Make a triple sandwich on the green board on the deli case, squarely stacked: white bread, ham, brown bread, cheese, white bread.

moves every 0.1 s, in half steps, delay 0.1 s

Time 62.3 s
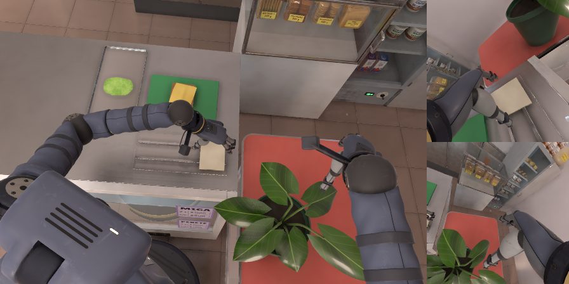C565 R578666315500600500553500585096t515488623i521606624m504606625r487607622l472604602e567623214 L517751361500600500400500505096t515512623i523394624m506393625r490459566l479461560e417724361

L500512500500502500500t500496501i500505501m500505500
L502526498t500495501
L504538499m500505500
L504546501498502500500t500495501i500502500m500501500
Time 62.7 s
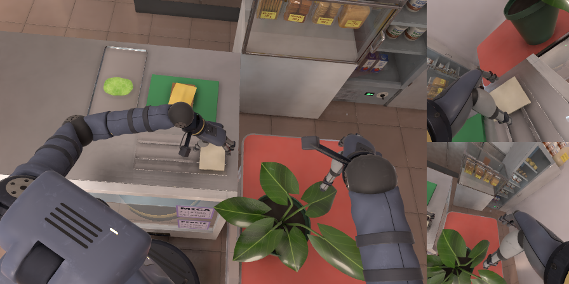C565 R578666315500600500553500585096t515488623i521606624m504606625r487607622l472604602e567623214 L518756361500600500400500506094t515508624i523399625m506398625r490459566l479461560e417726360

L500544500t500499500i501500500m500501500
L500532500m500501500
L500520500i500499500
L498514500
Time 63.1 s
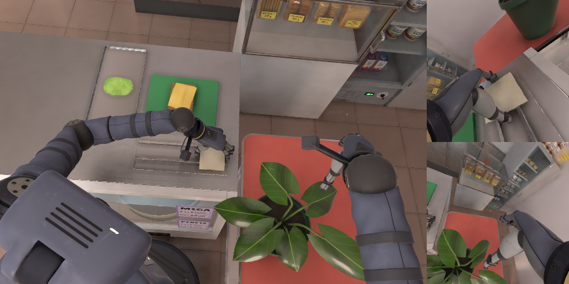C565 R578666315500600500553500585096t515488623i521606624m504606625r487607622l472604602e567623214 L518764360500600499400500507092t515506624i524399625m506399625r490459566l479461560e417728358

L498506500
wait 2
L500500500t500490500i500509500m500509500
Lt500487500i500512500m500513500
Lt500487500i500512500m500513500
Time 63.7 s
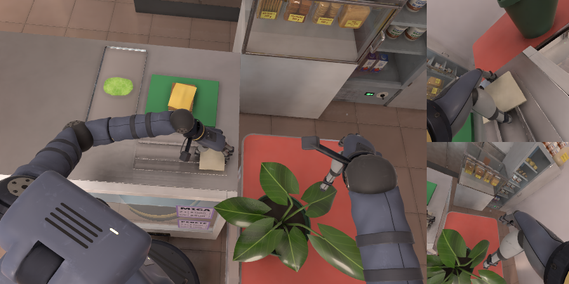C565 R578666315500600500553500585096t515488623i521606624m504606625r487607622l472604602e567623214 L518764360500600499400500507083t516502624i523404626m506403625r490459566l479461560e416729357

Lt499488500i500511500m500512500
Lt499494500i500511500m500511500
Lt500494500i500505500m500505500
Lt500496500i500504500m500504500
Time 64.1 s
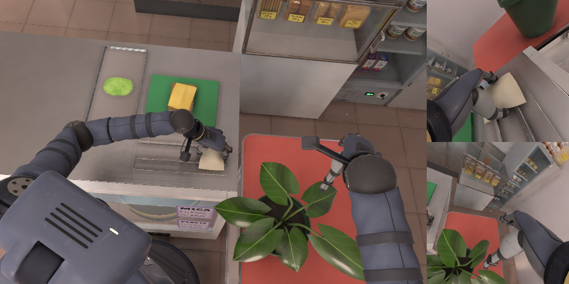C565 R578666315500600500553500585096t515488623i521606624m504606625r487607622l472604602e567623214 L518764360500600499400500507056t515490624i523418625m506418625r490459566l479461560e416729357

Lt500495500i500501500m500501500r500500499l500500499
Lt500496500i500502500r500500497l500500498
L500498500m500501500l500500497
L500492500i500502500m500502500r500500497
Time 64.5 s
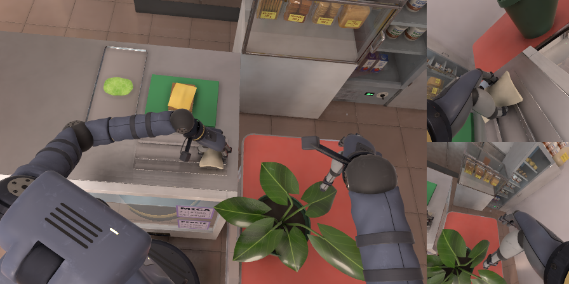C565 R578666315500600500553500585096t515488623i521606624m504606625r487607622l472604602e567623214 L518764360500600499400500507051t515485624i523420625m506419625r490459564l479461558e416729358

L500480500l500499499
L498468500
L498456500i500501500
L500442500r500500501
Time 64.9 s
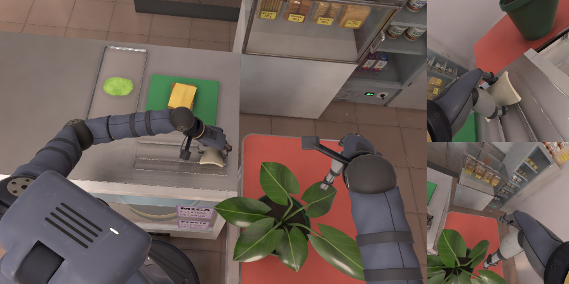C565 R578666315500600500553500585096t515488623i521606624m504606625r487607622l472604602e567623214 L518759360500600499400500507049t515485624i523421625m506421625r490460562l479460557e417726359

L499432504l500500501
L494426515500502500500
L482434535r500500501
L468460563r500500501
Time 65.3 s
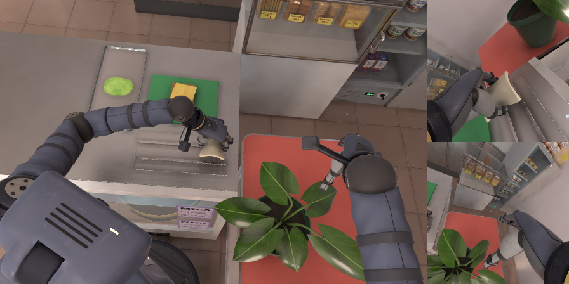C565 R578666315500600500553500585096t515488623i521606624m504606625r487607622l472604602e567623214 L517744363500600500400500507048t515485624i523422625m506421625r490460563l478460557e418720363

L455484589l501500501
L450496595500502500500r500500501
L450500595
L450502595
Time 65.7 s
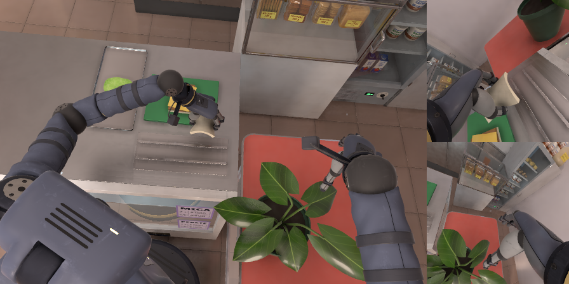C565 R578666315500600500553500585096t515488623i521606624m504606625r487607622l472604602e567623214 L507741382500600500400500508048t515485624i523422625m506421625r490460565l479460558e411715366

L452504593500502500500
L455508587
L460510580
L465508571
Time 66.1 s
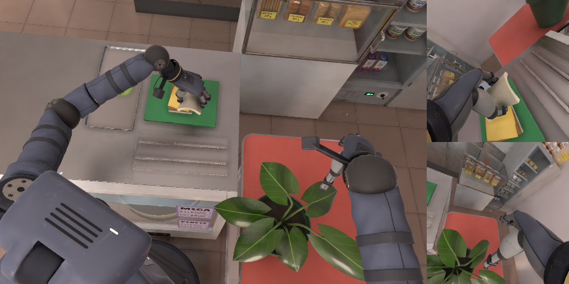C565 R578666315500600500553500585096t515488623i521606624m504606625r487607622l472604602e567623214 L497742402500600499400500509048t515485624i523422625m506421625r490460565l479460558e408712368

L471508558
L480508545
L486506532
L491504521
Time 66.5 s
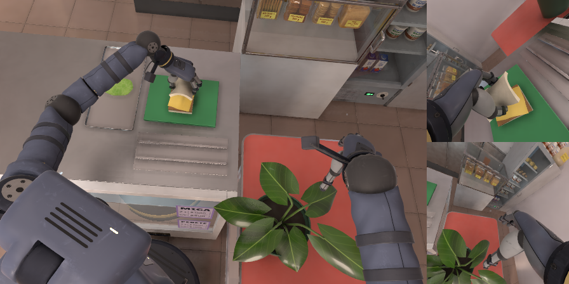C565 R578666315500600500553500585096t515488623i521606624m504606625r487607622l472604602e567623214 L491744414500600499400500509048t515485624i523422625m506421625r490460565l479460558e410710369

L494504513
hold
hold
hold
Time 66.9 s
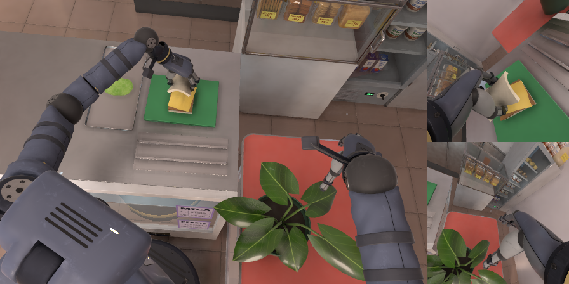C565 R578666315500600500553500585096t515488623i521606624m504606625r487607622l472604602e567623214 L490744417500600499400500509048t515485624i523422625m506421625r490460565l479460558e411710369

L500500500500502500500
L500504498
L502514498
L502524498
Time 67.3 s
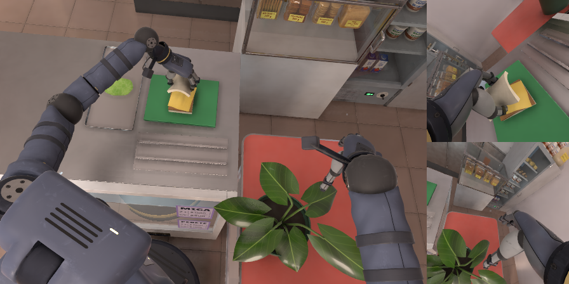C565 R578666315500600500553500585096t515488623i521606624m504606625r487607622l472604602e567623214 L490745416500600500401500510048t515485624i523422625m506421625r490460565l479460558e411710369

L502530498
L500528498
L500520500502500500500
L500512500
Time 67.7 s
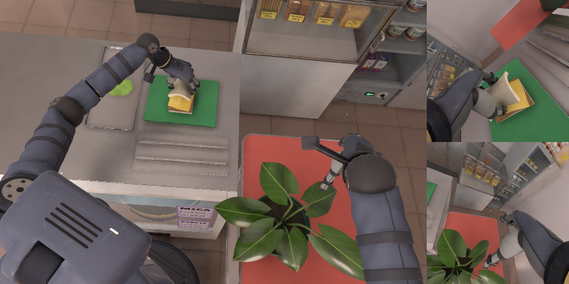C565 R578666315500600500553500585096t515488623i521606624m504606625r487607622l472604602e567623214 L490751416500600500401500510048t515485624i523422625m506421625r490460565l479460558e411712368

hold
hold
hold
Lt500501500i500499500m500499500
Lt500508501i500492501m500493501r500500501l500501501
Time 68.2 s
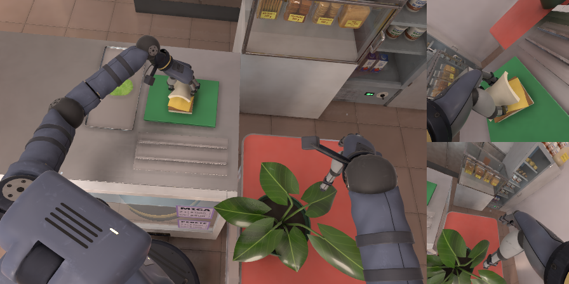C565 R578666315500600500553500585096t515488623i521606624m504606625r487607622l472604602e567623214 L491752416500600500401500510048t515485624i523422625m506421625r490460565l479460558e411713367

Lt500518501i500486501m500483501
Lt500520500i500483500m500480500
Lt500515499i500486499
Li500491499
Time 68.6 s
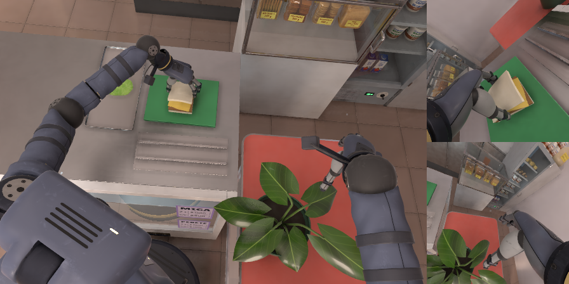C565 R578666315500600500553500585096t515488623i521606624m504606625r487607622l472604602e567623214 L491752416500600500401500510087t515505625i523404626m506401626r490460566l479461559e411713367

hold
L500500500
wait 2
L500490500
L500476500
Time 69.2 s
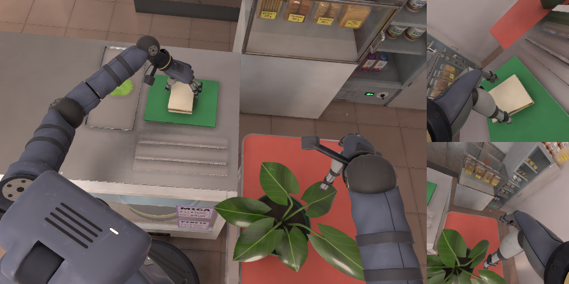C565 R578666315500600500553500585096t515488623i521606624m504606625r487607622l472604602e567623214 L491752416500600500401500510093t515507624i524399625m506400625r490460566l479461559e411712367

L500460500e495478509
L500444500
L502424500
L502410498
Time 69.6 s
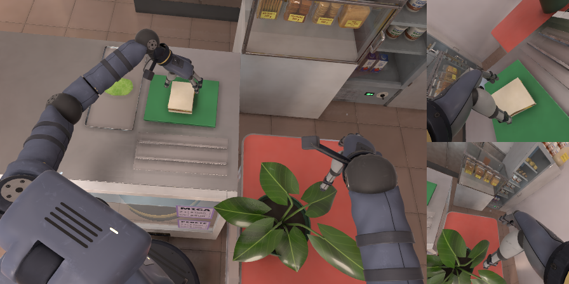C565 R578666315500600500553500585096t515488623i521606624m504606625r487607622l472604602e567623214 L491742416500600500401500510093t515507624i524399625m506400625r490460566l479461559e411707370

L490404487
L472412473
L444446455
L422480442
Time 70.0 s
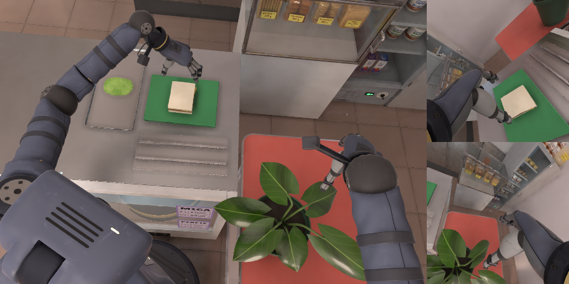C565 R579666315500600500553500585096t515488623i521606624m504606625r487607622l472604602e567623214 L487722412500600501401500510093t515507624i524399625m506399625r490460566l479461559e403702371

L417502440
L424510444e405506472
L437514448
L448514455
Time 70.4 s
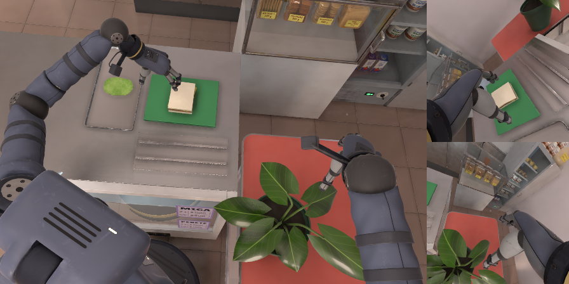C565 R578666315500600500553500585096t515488623i521606624m504606625r487607622l472604602e567623214 L469722399500600501400500510093t515507624i524399625m506399625r490460566l479461559e382704365

L459512467
L469508476
L478506483
L487504490
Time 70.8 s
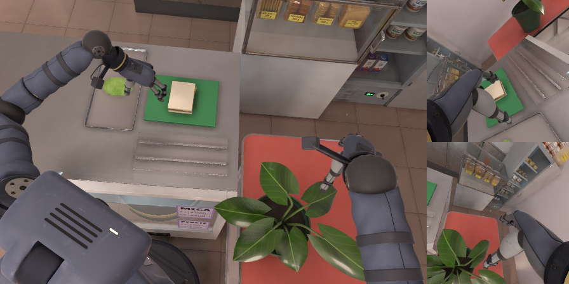C565 R578666315500600500553500585096t515488623i521606624m504606625r487607622l472604602e567623214 L461725392500600501401500510093t515507624i524399625m506399625r490460566l479461559e373704360

L493504495
L498502498
hold
hold
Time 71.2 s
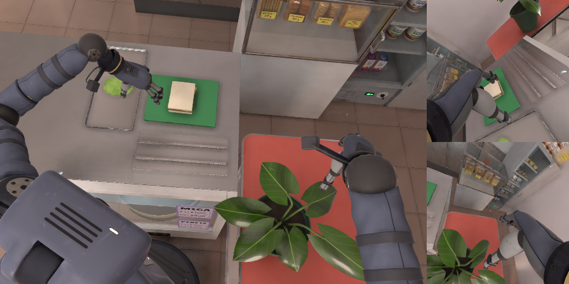C565 R578666315500600500553500585096t515488623i521606624m504606625r487607622l472604602e567623214 L459725391500600500401500510093t515507624i524399625m506399625r490460566l479461559e372704360

hold
hold
hold
hold
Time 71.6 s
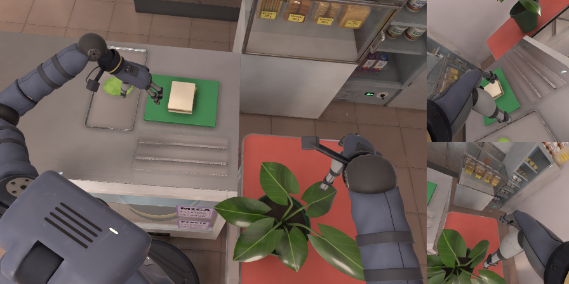C565 R578666315500600500553500585096t515488623i521606624m504606625r487607622l472604602e567623214 L459725391500600500401500510093t515507624i524399625m506399625r490460566l479461559e372704360

hold
hold
hold
hold
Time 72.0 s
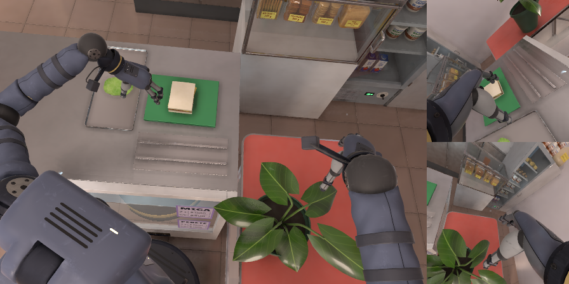C565 R578666315500600500553500585096t515488623i521606624m504606625r487607622l472604602e567623214 L459725391500600500401500510093t515507624i524399625m506399625r490460566l479461559e372704360

done
